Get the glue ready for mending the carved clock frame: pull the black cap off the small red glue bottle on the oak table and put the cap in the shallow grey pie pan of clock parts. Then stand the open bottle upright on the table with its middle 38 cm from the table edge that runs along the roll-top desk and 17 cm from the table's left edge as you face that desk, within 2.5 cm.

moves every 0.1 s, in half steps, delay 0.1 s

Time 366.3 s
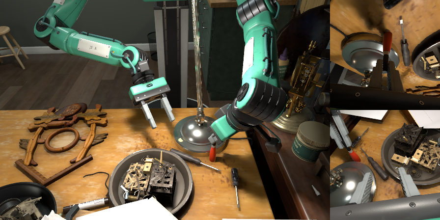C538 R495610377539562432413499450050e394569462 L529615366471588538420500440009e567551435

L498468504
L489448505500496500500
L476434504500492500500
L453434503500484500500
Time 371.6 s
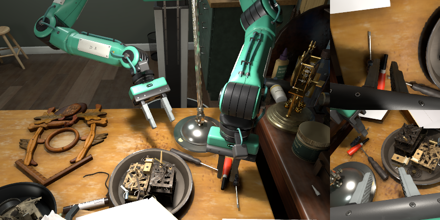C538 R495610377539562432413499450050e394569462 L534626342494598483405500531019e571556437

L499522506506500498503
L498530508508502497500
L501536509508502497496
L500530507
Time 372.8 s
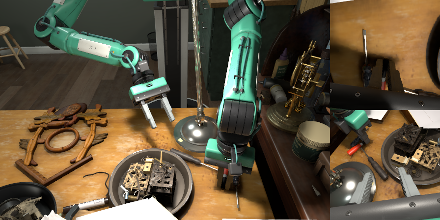C538 R495610377539562432413499450050e394569462 L534635342496599489405500532010e558552435

hold
hold
hold
hold
L501494509
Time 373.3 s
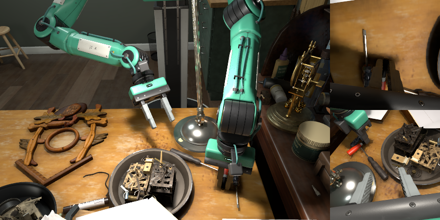C538 R495610377539562432413499450050e394569462 L534635342496599489405500532010e557551435

hold
hold
hold
hold
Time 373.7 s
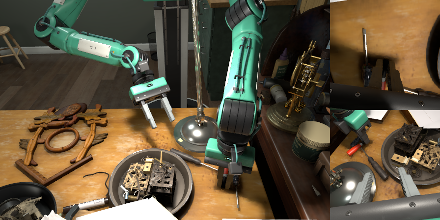C538 R495610377539562432413499450050e394569462 L534635343496599489405500532010e559552435

L499480506
L498462504
L493450500498506504500
L485444496495514511500e528490495
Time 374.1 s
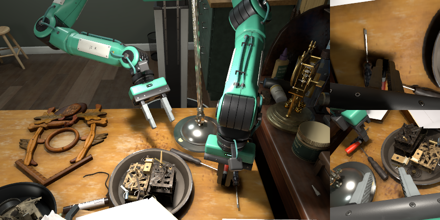C538 R495610377539562432413499450050e394569462 L533629342495599488406499534010e564553436

L481450494494522516500e525490495
L477458491492528520500e518494498
L473466492490530521500e509498499
L472470495489530522500e503496501
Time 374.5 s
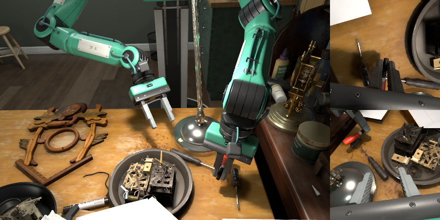C538 R495610377539562432413499450050e394569462 L528621340479597485415490551010e570553435

L472472498490530521500e497496499
L472474498490532524500
L471476500491532523500
L473478504490530521500
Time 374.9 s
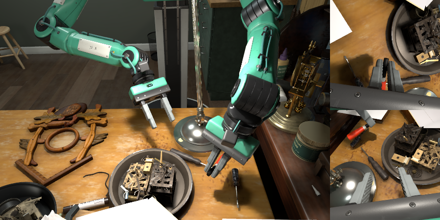C538 R495610377539562432413499450050e394569462 L523616339463592485429482568010e571553436

L471478508490530521500
R501496502499500498500 L474478511489530522500
R506494501497500492500 L474478515490530524500
R510490500494500485500 L478480520491530523500
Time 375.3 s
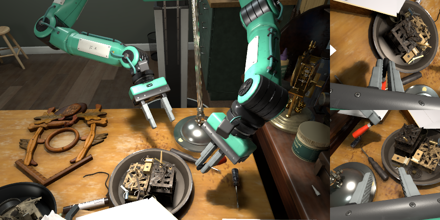C538 R495610376540560431413501450050e394569462 L517612340444582489451478584010e570553436

R513490501491500480500 L477480523490532521500
R510490500489498481500 L478480527490532521500
R510492500491498480500 L478478532490530521500
R510492500491500480500 L481476535491530523500
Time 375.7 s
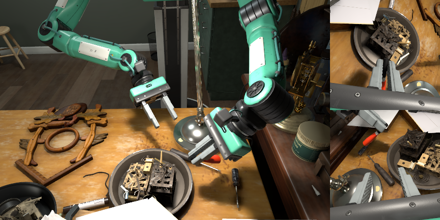C538 R498608376549549428415510449050e393574467 L512608345430572499475478594010e569554436

R511494502491500480500 L482474537491532523500
R511494502491500480500 L479472541490532524500
R509494499491500480500 L478470546489530522500
R508492497489500481500 L481470550490530521500
